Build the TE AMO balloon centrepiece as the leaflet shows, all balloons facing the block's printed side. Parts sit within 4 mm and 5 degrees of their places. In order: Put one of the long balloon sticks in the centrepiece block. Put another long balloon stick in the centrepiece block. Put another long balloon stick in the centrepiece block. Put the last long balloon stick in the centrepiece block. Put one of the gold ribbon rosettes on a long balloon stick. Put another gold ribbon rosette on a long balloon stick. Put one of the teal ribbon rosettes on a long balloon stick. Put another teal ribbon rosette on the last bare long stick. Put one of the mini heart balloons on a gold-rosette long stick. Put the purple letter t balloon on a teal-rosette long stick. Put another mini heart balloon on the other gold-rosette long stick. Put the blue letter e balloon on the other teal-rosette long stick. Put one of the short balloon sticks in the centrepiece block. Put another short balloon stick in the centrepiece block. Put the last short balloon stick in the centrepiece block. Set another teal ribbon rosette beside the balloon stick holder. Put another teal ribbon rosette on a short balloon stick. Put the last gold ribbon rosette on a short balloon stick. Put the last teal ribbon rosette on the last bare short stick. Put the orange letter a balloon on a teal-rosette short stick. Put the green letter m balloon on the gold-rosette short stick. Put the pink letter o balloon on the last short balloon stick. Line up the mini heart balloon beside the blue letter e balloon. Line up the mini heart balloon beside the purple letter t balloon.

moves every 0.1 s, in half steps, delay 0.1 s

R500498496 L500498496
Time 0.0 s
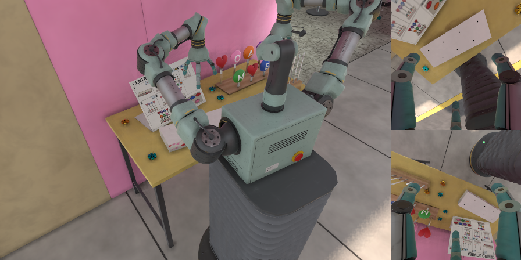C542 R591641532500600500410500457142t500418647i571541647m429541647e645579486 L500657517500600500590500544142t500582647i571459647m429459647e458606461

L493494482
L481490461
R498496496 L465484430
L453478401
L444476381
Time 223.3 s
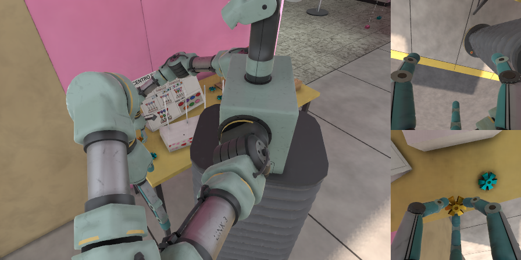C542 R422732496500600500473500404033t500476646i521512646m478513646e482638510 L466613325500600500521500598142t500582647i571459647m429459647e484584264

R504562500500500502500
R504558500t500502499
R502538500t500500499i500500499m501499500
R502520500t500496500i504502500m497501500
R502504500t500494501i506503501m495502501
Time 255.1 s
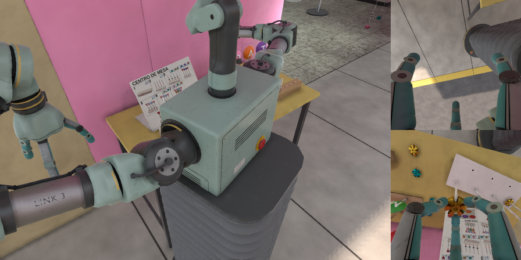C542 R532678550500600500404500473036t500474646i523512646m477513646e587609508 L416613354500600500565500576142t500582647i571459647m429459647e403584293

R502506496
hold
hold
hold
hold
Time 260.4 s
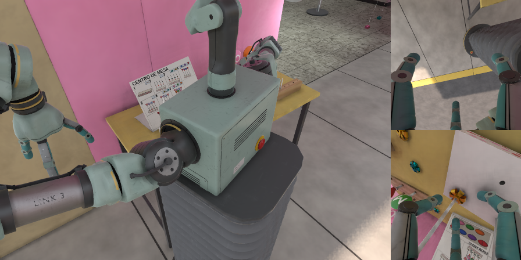C542 R530721545513584553406527480071t500462646i547528648m467519646e575624512 L416613355500600500565500576142t500582647i571459647m429459647e403584293

R503428428488486499500i487491499
R492460406480476497500i491494499
R465488394474470498500e490492505
R433502398472470496500t500499500i498499500
R408508408474472496500
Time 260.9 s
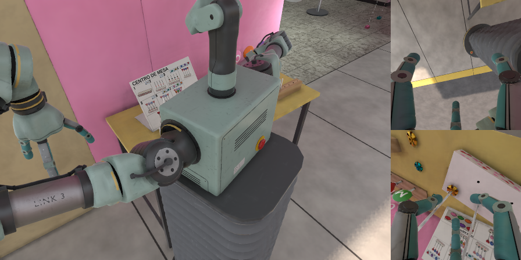C542 R528708530508588546409525468060t500462646i534519647m467519646e582619510 L416613354500600500565500576142t500582647i571459647m429459647e403584293

R391510421476474498500
R381514428478476497500
R375514432480478497500t500499500i501500500m499501500
R371510434480478499500
R372508436482480499500e364512511
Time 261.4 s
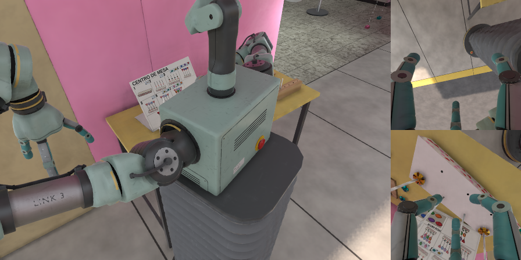C542 R503711512503595530418520446061t500461646i534519647m467519646e557623517 L415613355500600500565500576142t500582647i571459647m429459647e403584293

R372510440482480499500
R372512442482480499500i500501500m499500500
R372514442482480499500
R374518440482482499500
R376524440484482499500
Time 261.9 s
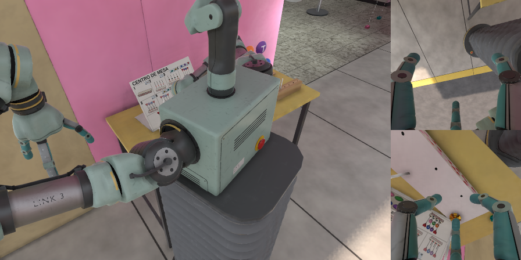C542 R476714500501598518427513433062t500461646i534520647m466519646e531626516 L415613354500600500565500576142t500582647i571459647m429459647e403584293

R376528440484482499500
R378534440484482499500
R382542438484482501500
R388552435484482501500
R402556438486484501500
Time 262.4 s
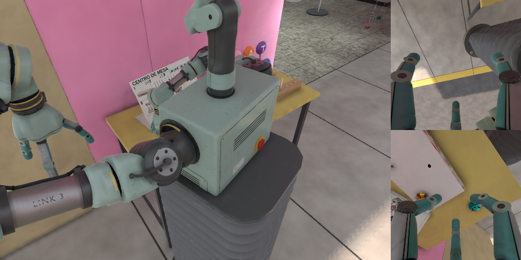C542 R451721488501600507436505424063t500461646i534520647m466519646e508634507 L415613354500600500565500576142t500582647i571459647m429459647e403584292

R418554447490488501500
R445540461492492501500
R470522478
R489508491498498502500
hold
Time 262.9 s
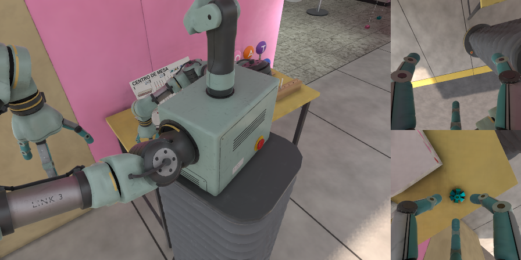C542 R437730479501600500441500419063t500461646i534520647m466519646e498641499 L415613354500600500565500576142t500582647i571459647m429459647e403584292

hold
hold
hold
hold
R504498502
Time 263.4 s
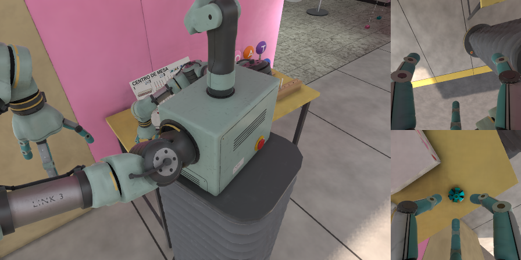C542 R436731479500600500441500419063t500461646i534520647m466519646e497642499 L415613354500600500565500576142t500582647i571459647m429459647e403584293

hold
hold
hold
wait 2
R504502500500492500500
R504510500500482500500
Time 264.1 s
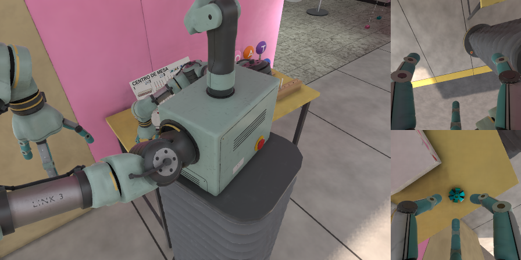C542 R437731479500600500442500419063t500461646i534520647m466519646e498642499 L415613354500600500565500576142t500582647i571459647m429459647e403584293

R504518500500470500500
R504526500500462500500
R504528500500458500500
R506530500500458500500
R504532500500464500500
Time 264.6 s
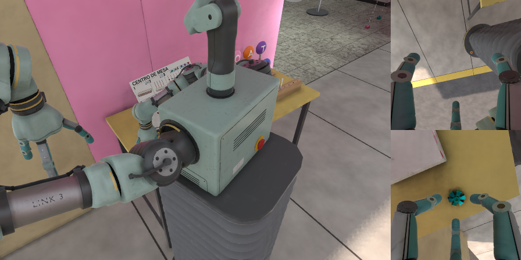C542 R437736479501600500461500408063t500461646i534520647m466519646e498646497 L415613354500600500565500576142t500582647i571459647m429459647e403584293

R506536500500474500500
R504542500
R504540500
R504530500
hold
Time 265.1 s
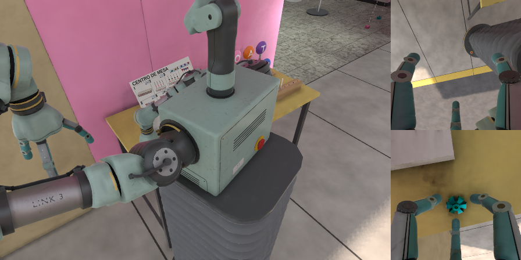C542 R437743479501600500475500403063t500461646i534520647m466519646e497650494 L415613354500600500565500576142t500582647i571459647m429459647e403584293

hold
Rt500504500i497498500m503498500
Rt500512500i490494500m510495500
Ri490494500
R502498500500498500500t500512500i490494500m510495500
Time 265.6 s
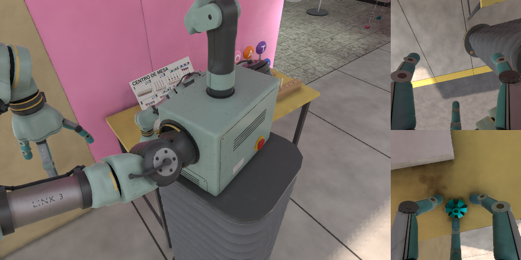C542 R437745479501600500475500403050t500468647i529517647m471517646e497652493 L415613354500600500565500576142t500582647i571459647m429459647e403584293

Rt500505500i496497500m509495500
Rt500502500m504498500
Rt500502499i496497498m502498499
Rt500505498i493496497m503497498
R504496500t500504498i495498498m501498498
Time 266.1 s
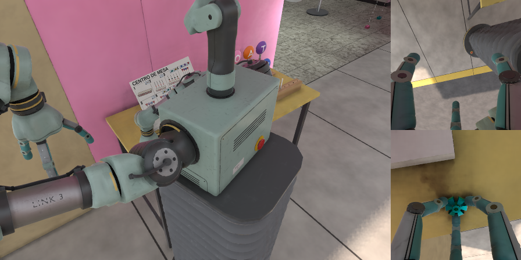C542 R437745479501600500476500403038t500473647i524514647m477514647e497651493 L415613354500600500565500576142t500582647i571459647m429459647e403584293

R502484500m502498499
R502468500t500503499i497498499
R502448500i497497499
R502434500
R500428500e498452524
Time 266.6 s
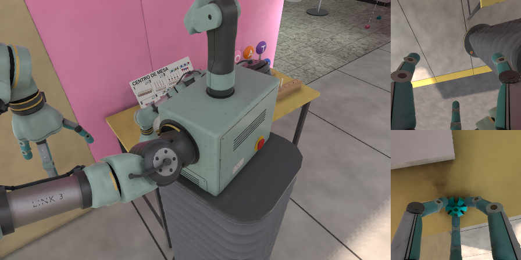C542 R437741479501600500476500403038t500474646i523514646m476514646e498649495 L415613354500600500565500576142t500582647i571459647m429459647e403584293

R500434500
R500454500
R502474500
hold
hold
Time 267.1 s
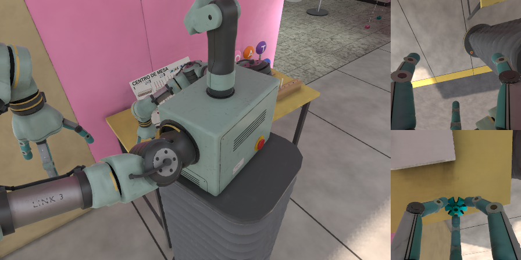C542 R437730479501600500476500403038t500474646i523514646m476514646e498642499 L415613354500600500565500576142t500582647i571459647m429459647e403584293

hold
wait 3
R514478505
R529456512
R547430521
R560412528500502500500
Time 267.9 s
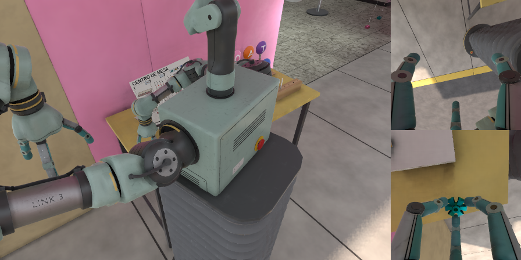C542 R438728480501600500476500403038t500474646i523514646m476514646e499640501 L415613354500600500565500576142t500582647i571459647m429459647e403584293

R566400536
R567396542500502500500
R567392544i497496499m504498499
R565392548t500504498m505498498
R568392552
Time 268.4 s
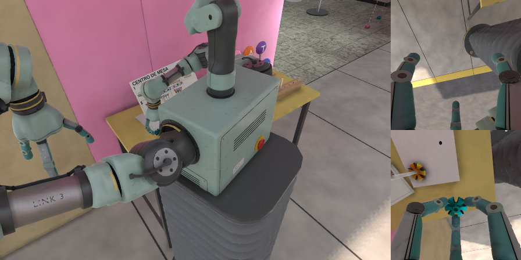C542 R451709487500600500475500403037t500474646i523513646m476514646e512626511 L415613354500600500565500576142t500582647i571459647m429459647e403584292

R568394556500502500500t500504499i496497499m504497499
R568398560i495497498m503497499
R566402564
R561406572
R557408580
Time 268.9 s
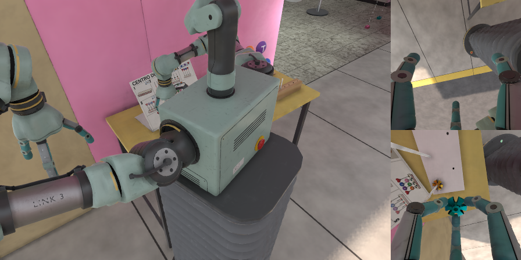C542 R464688498500600501474500403037t500474646i523513646m477513646e530612517 L415613354500600500565500576142t500582647i571459647m429459647e403584292

R554412589500502500500
R550420595
R543434599
R534452596500502500500
R525484575
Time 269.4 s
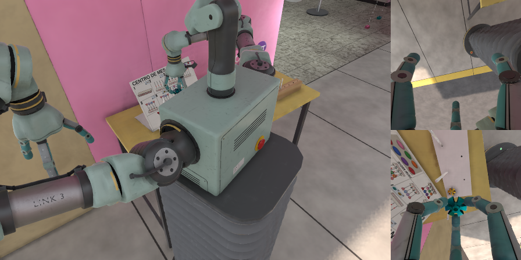C542 R474671517499600500473500404037t500474646i523513646m477513646e545604518 L416613354500600500565500576142t500582647i571459647m429459647e403584292

R517514549500502498500
R510524523
R505516510
hold
hold
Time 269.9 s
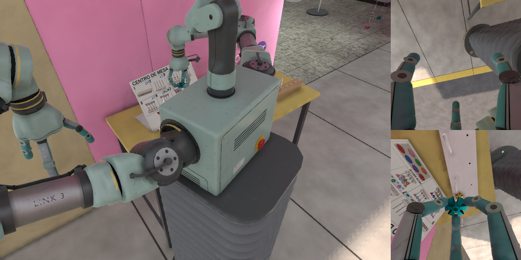C542 R478671527500600500472500404037t500474646i523513646m477513646e547605518 L416613354500600500565500576142t500582647i571459647m429459647e403584293

hold
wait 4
R510508499
R518520501
R524528502
R522530503
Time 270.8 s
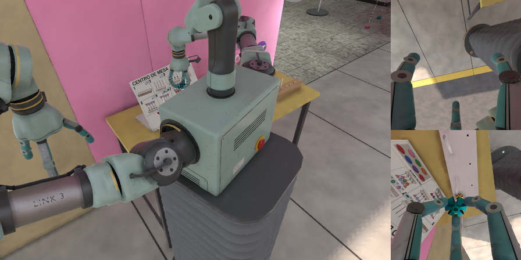C542 R479673527500600500472500404037t500474646i523513646m477513646e548606518 L415613354500600500565500576142t500582647i571459647m429459647e403584293

R516528501
R510524499
R504520498500498500500
R502518498
hold
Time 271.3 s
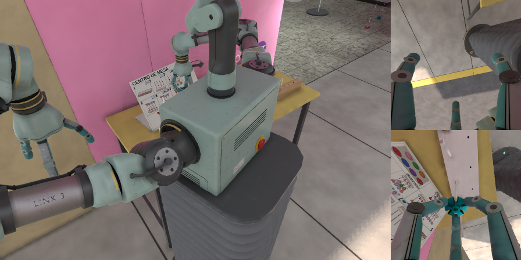C542 R481679528500600500472500404037t500474646i523513646m477513646e551609518 L416613354500600500565500576142t500582647i571459647m429459647e403584292

hold
hold
hold
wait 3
R502514500
R502530500
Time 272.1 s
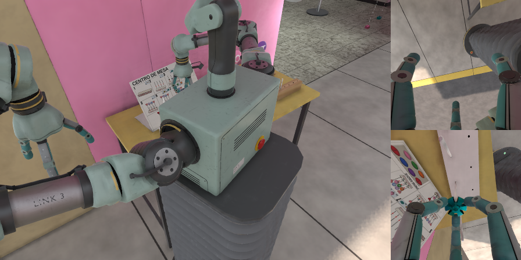C542 R481681528500600500473500404037t500474646i523513646m477513646e550610518 L416613354500600500565500576142t500582647i571459647m429459647e403584293

R502542500
R502544498502500504500
R502538498509500509500e508514499
R504530496517500517500e528514496
R506526496526500524500
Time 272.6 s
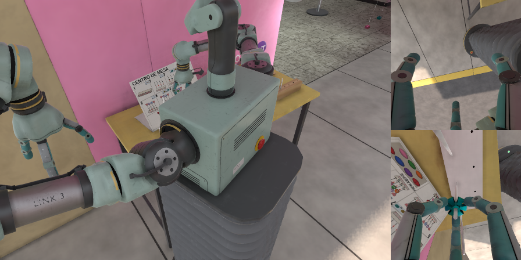C542 R481689528498600502473502404037t500474646i523513646m477513646e550614518 L415613354500600500565500576142t500582647i571459647m429459647e403584293

R508524493530500530500
R506528494532500534500
R508534493532500534500
R506534496532500534500
R504534498532500534500
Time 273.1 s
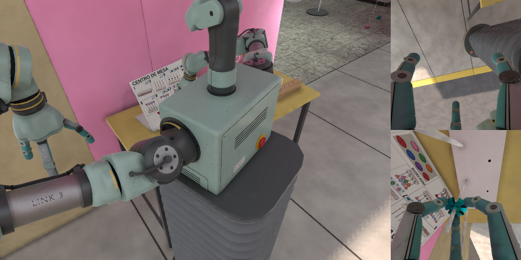C542 R482695527478595523471517406036t500474646i522512645m477513646e561618516 L416613354500600500565500576142t500582647i571459647m429459647e403584292

R504542496528500530500
R504552496524500525500
R502570496
R500582496
R502594498t500504499i498499500m504497499
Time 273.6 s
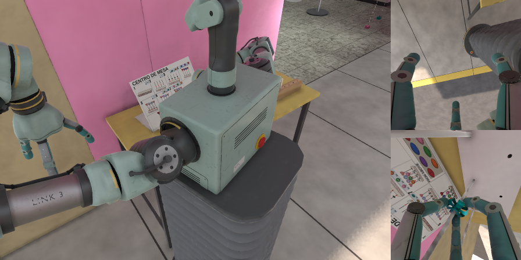C542 R481705528463585538467527409034t500475646i521511645m478513646e567626514 L416613354500600500565500576142t500582647i571459647m429459647e403584292

R504600500502500502500
R504594500e474548496
R504584498
R502568496m503495498
R504550498
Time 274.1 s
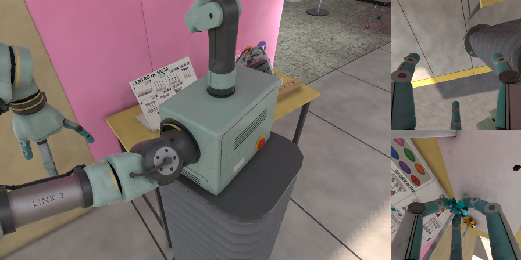C542 R481725528462584539467527410033t500475646i520511646m478514646e563636513 L416613354500600500565500576142t500582647i571459647m429459647e403584292

R502530498
hold
hold
Ri502501501
hold
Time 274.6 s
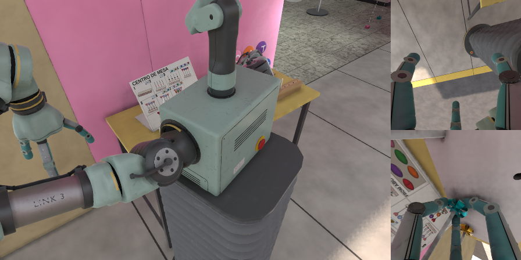C542 R482730528462584539467528410031t500475646i518510645m478513646e561640512 L416613354500600500565500576142t500582647i571459647m429459647e403584293

hold
Rt500502499i501501501m501498499
Rt500501500i500501500m500500501
Rt500498500i501501500m499501500
Rt500497500i503502500m498501500
Rt500496500i505503501m497502500
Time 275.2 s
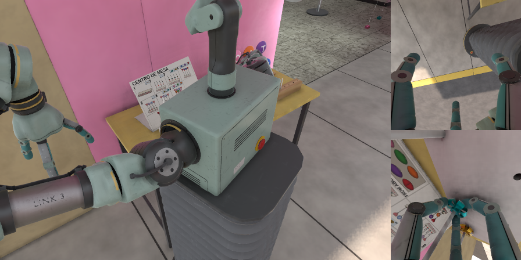C542 R482730528462584539467527410032t500474647i517510644m477513646e561640512 L416613354500600500565500576142t500582647i571459647m429459647e403584293

Rt500492500i511506502m492504500
Rt500490500i517510503m491505500
Ri520512503m493504500
Ri522513503
Ri523514503
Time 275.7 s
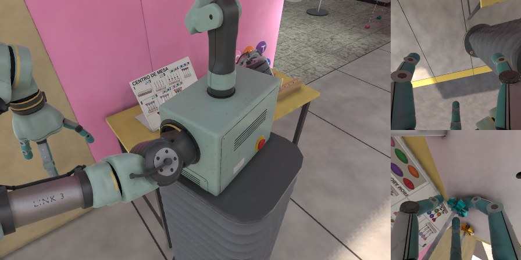C542 R481729528462584540467528410050t500463647i523513643m468518646e561639512 L416613354500600500565500576142t500582647i571459647m429459647e403584293

Ri523514504
Ri524515504
R511502491i525515504
R521492481i526516504
R530472472i527516503
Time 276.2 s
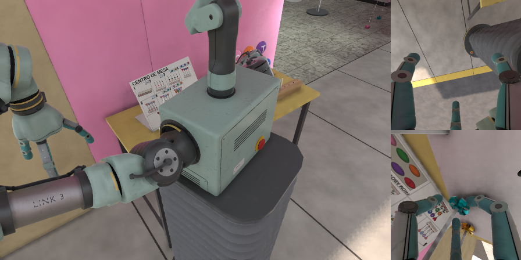C542 R481728528462584540467528410055t500462647i527515644m468519646e561639512 L415613354500600500565500576142t500582647i571459647m429459647e403584293

R534446470i525515502
R532420470i520512501
R528400472i509506500
R528388472498502500500i487493500
R532382472494506496500i481489500
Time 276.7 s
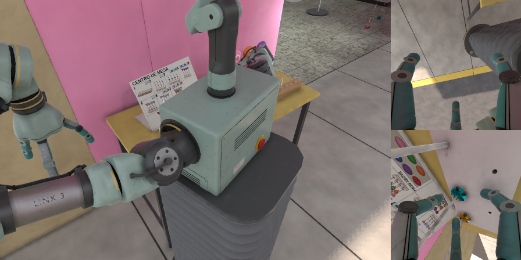C542 R486717523462584539467527410075t500462647i553531647m468519646e569633512 L416613354500600500565500576142t500582647i571459647m429459647e403584293

R537374478488512493500i483489499
R539368483481516489500i490494499
R544366495477522485500
R545366509473526484500i498499500
R548370523471528482500
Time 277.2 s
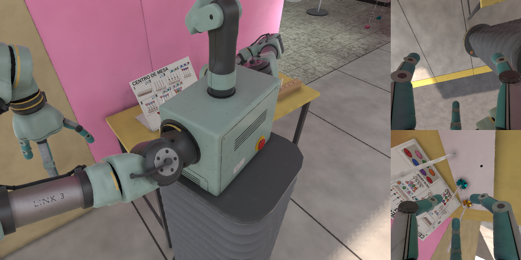C542 R494693519469589535460521411060t500462647i534519647m468519646e578620511 L416613354500600500565500576142t500582647i571459647m429459647e403584293

R550374533469528482500
R547386537471526484500
R534404534473522486500
R522430527479516489500
R509458515
